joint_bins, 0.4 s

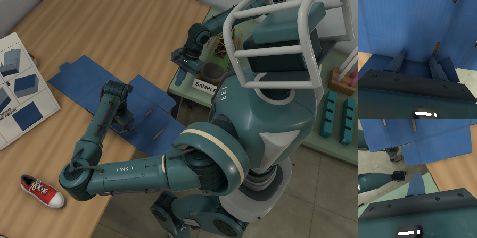R joints 83 56 -102 122 87 -57 -27, 363 -136 860, -1 37 -93, 100 1 0, 0. L joints 63 40 -81 107 68 -88 -24, 413 147 815, 0 0 -100, -100 0 0, 65. Torso joints 375. Base. Camera -32 585 1838, 25 -50 -83, -78 -61 13

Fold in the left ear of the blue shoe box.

128 128 128 128 128 128 128 0 126 137 128 139 127 129 130 151 128 128 128 128
